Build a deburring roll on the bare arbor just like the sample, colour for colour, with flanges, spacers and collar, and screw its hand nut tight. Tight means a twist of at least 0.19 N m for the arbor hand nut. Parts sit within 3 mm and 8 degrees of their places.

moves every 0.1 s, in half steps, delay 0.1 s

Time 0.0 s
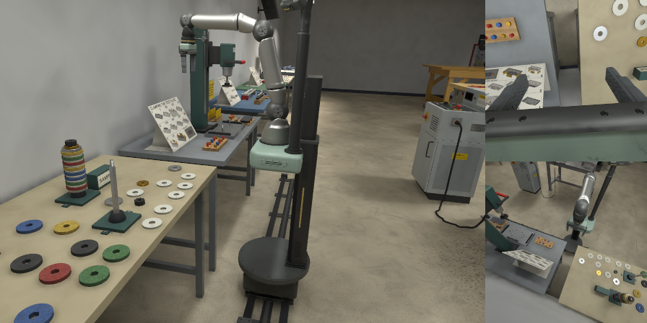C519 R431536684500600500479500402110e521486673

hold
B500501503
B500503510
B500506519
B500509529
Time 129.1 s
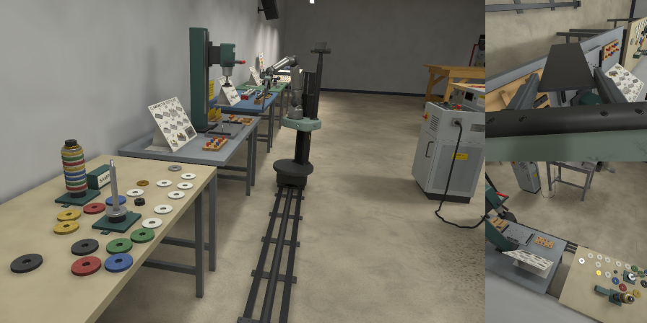C519 R546592944483567427486425435076e615533999

hold
hold
hold
R499496504
R492496510
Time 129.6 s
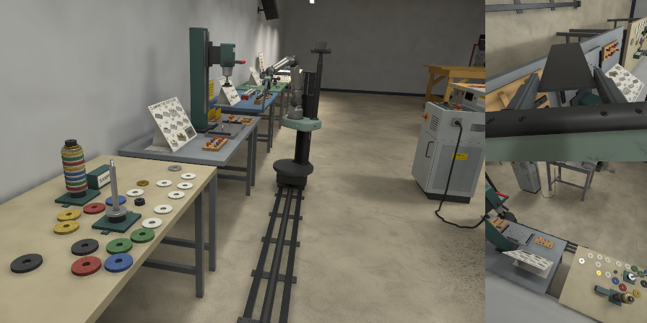C519 R546592944483567427486425435076e614533999

R481496516
R468496526493500502500
R458496535490500503500
R448500544486500503500
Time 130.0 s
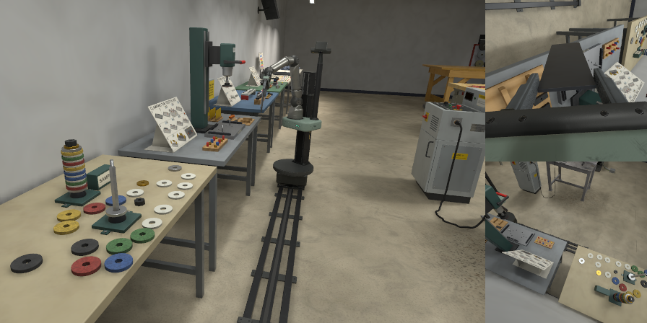C519 R542593947483566426486425436076e614533999

R440506550483500504500
R436518555481502505500
R436528555478502507500
R442544550478500507500
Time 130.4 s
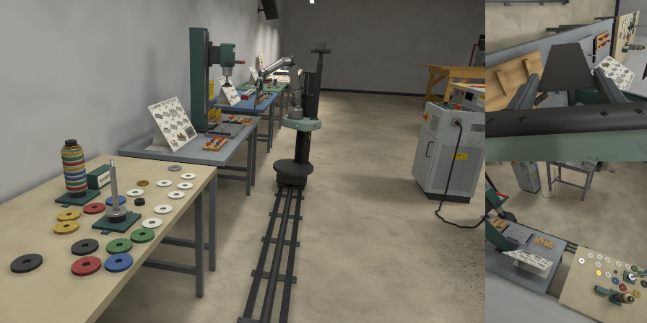C519 R529595958482557420488418445076e610533999

R451560543479498505500
R468572528479498505500
R478578519479500505500
R489574511481500504500e429530517
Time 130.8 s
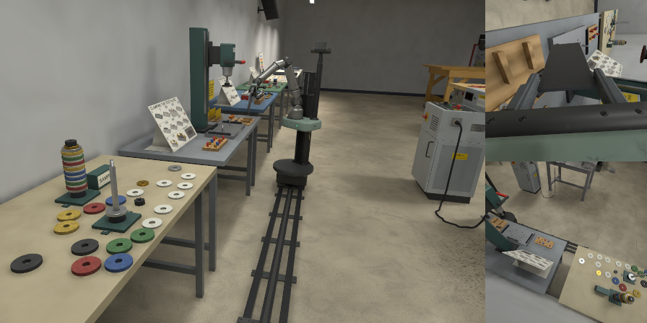C519 R518609967481543412491410458076e597537999

R496564505484498502500
R499548502488498504500
R501536503490500503500
R502524501491500501500
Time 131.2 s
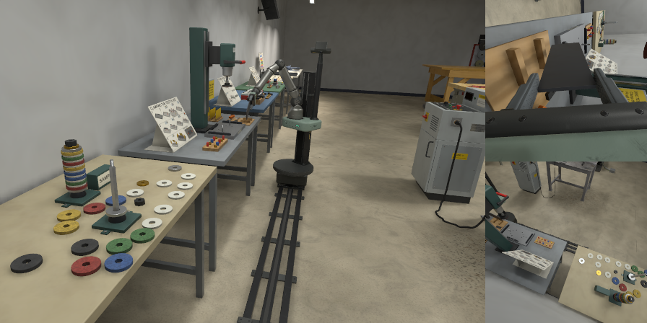C519 R516624969480534408493406467076e583543999

R500516500492500499500
R500508500492504486500
R497500501491508473500
R497500501491510467500
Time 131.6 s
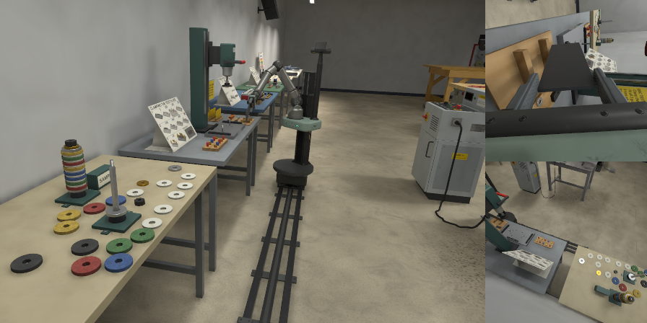C519 R516628969479530407489405472076e579546999

R497500501492510465500
R497502501490510464500
R497502501491510467500
R497502501491510467500
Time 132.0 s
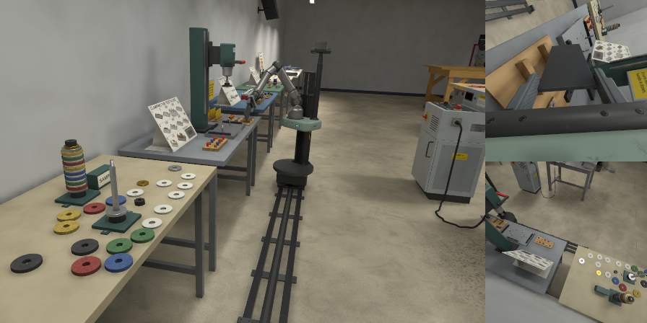C519 R515629969480530407461410479076e577546999

R497502501491508467500
R497504501491510467500
R497506501493510467500
R498506499493510467500
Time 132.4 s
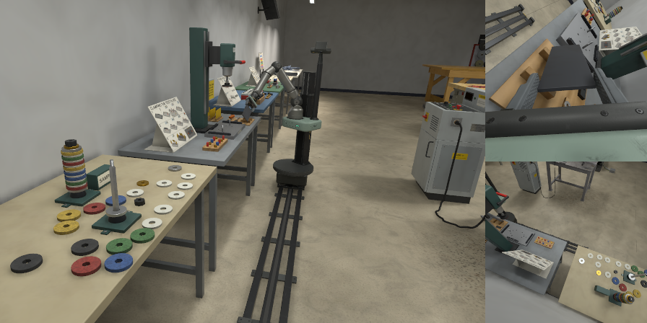C519 R515630969480530407438423489076e576547999

R497508501491510467500
R499510502491510467500
R499510502493510467500
R500510500494508466500
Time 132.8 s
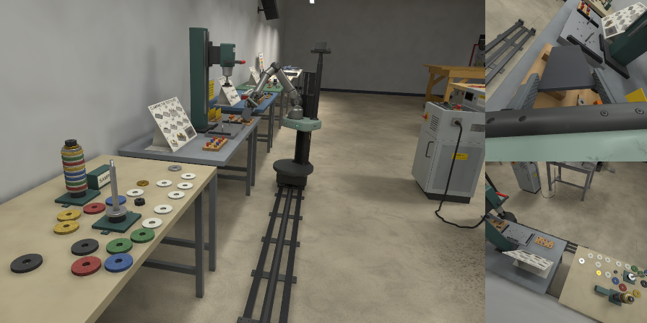C519 R514632969479529407419441499076e574549999

R500512500494508466500
R499512502493510467500
R502512501493510467500
R503514499495510468500e491508507
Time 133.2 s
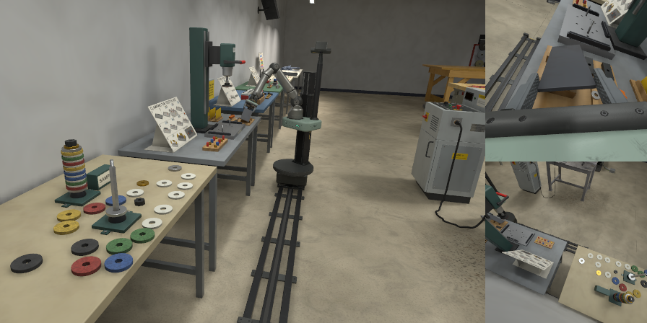C519 R514634969480529406407465509076e572551999

R500514500496510466500e490510509
R499518502494510466500
R502522501494508470500
R503524499498504482500
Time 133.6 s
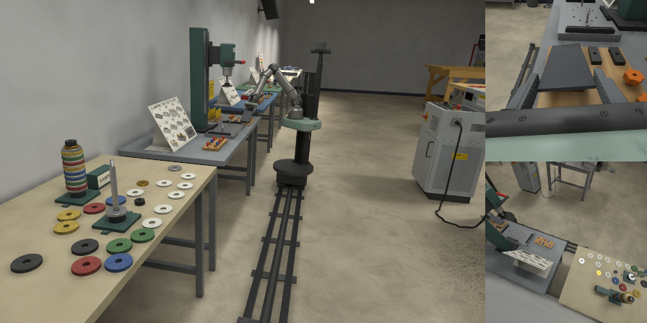C519 R514638969480529407402492519076e569553999

R500524500
R500524500500500500500
R500524500502500501500
R501520498504500500500
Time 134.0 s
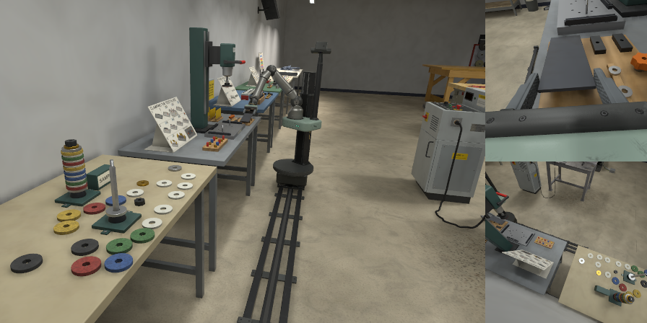C519 R514643969480529406402500521075e565557999

R501518498
R500514500
R500512500
hold
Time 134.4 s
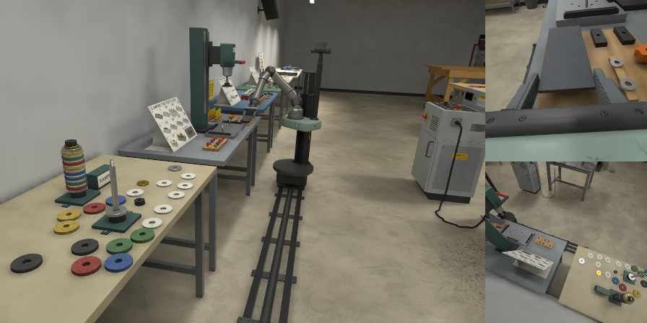C519 R514647969480530407402500521076e563558999

hold
R500504500500500500516
hold
hold
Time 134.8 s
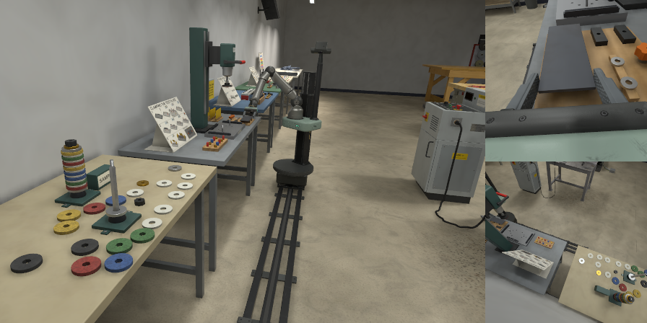C519 R514648969480530407402500521081e562559999

hold
R500498500
R500488504
R503472510
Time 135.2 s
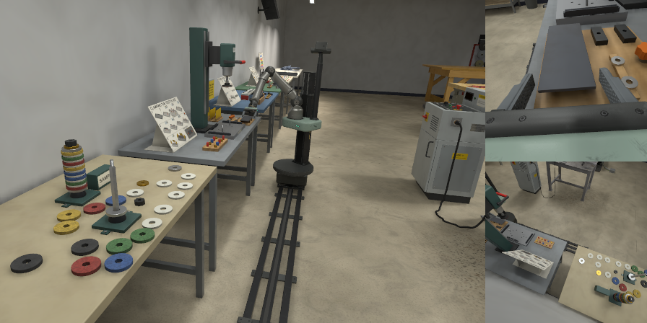C519 R514648969480531407402500521092e562559999

R504452512504500500500
R507434509509500499500
R515418499512500496500
R523410485515500495500
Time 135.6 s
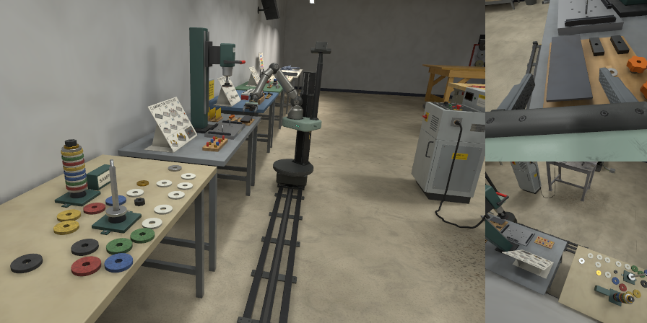C519 R515636971480535408402500521092e571551999

R531410471517500496500
R539416461519500496500
R548422454519500496500
R552428449519500496500
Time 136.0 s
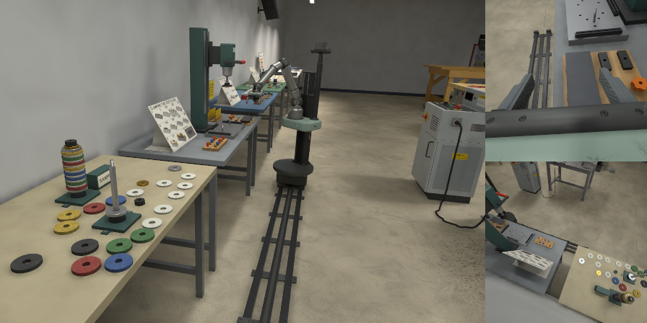C519 R523616964482547414402500521092e591539999

R557434447519500495500
R561438447519502495500
R564442445519502496500
R564448445517500496500
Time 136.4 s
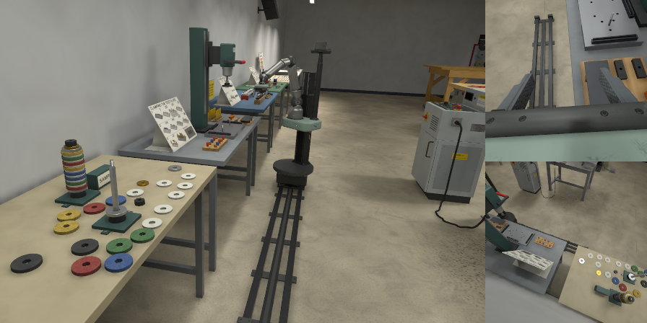C519 R536602953483560422402500521092e608534999

R557458453512500496500
R543468465508500497500
R524482482
R507496494502500501500
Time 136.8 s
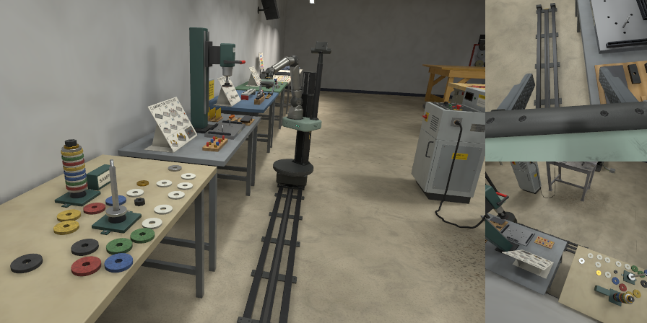C519 R548593943484567427402500521092e614533999

R500500500
hold
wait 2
R500502500
R501504498
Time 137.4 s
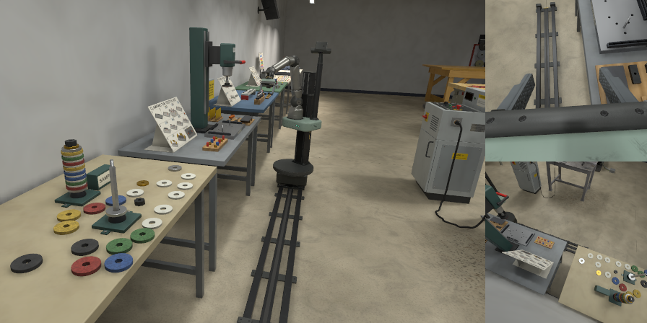C519 R548593943484567428402499521092e615533999

R501504498
hold
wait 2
B502502500
B505504500
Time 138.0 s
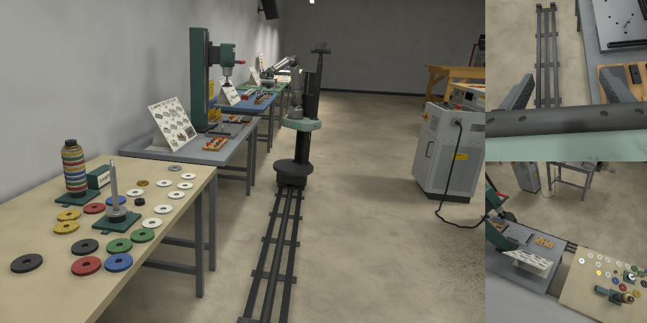C519 R548593943484567428402500521092e614533999

B510507500
B514510500
B518512500
B522515500
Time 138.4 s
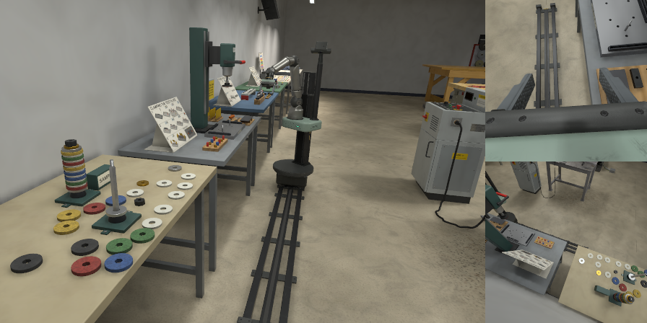C519 R547593938484567428402500521092e613533999

B525518500
B529521500
B533523500
B537525500
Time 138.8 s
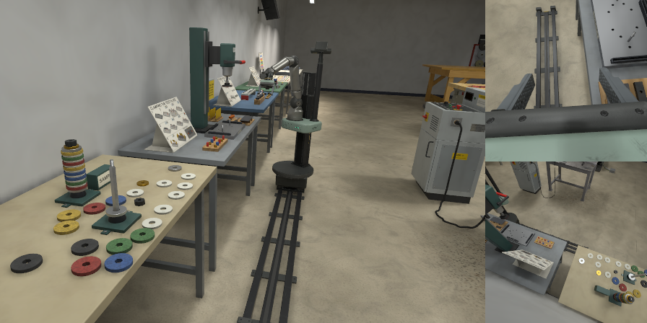C519 R544593925484567427402500521092e611533999

B540528499
B543530499
B545532500
B547534500
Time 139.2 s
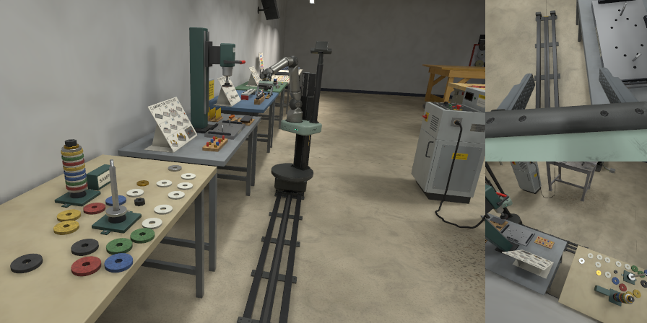C519 R540593904484567428402500521092e606533999

B550535500
B553537500
B555538500
B556539500
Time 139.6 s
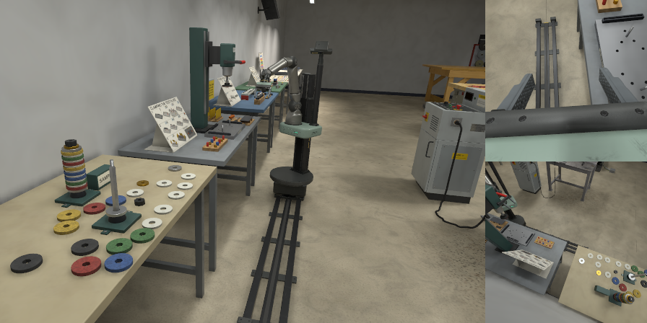C519 R534593877484567428402500521092e600533987

B557540500
B558541499
B559542499
B560541500
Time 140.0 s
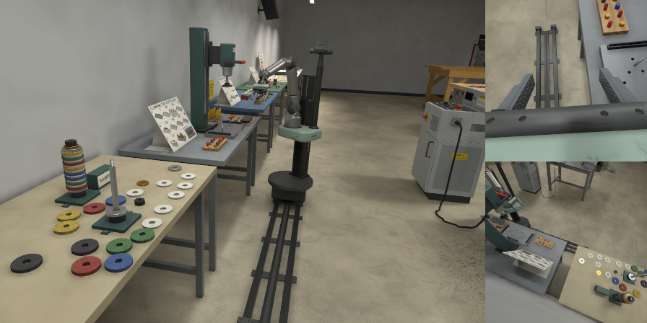C519 R527593847484567428402500521092e594533956

B559541500
B558542500
B559541500
B558541500
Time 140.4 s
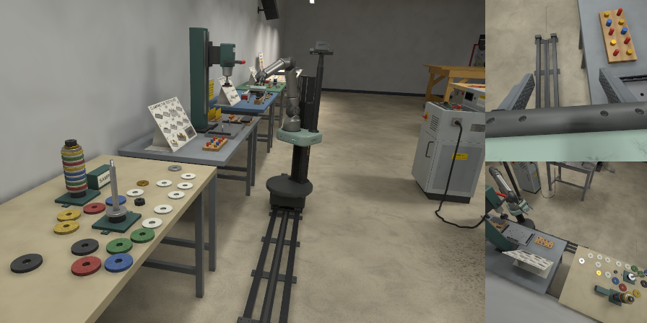C519 R521593815484567428402499521092e587533925

B557541499
B555538499
B554537500
B552537500
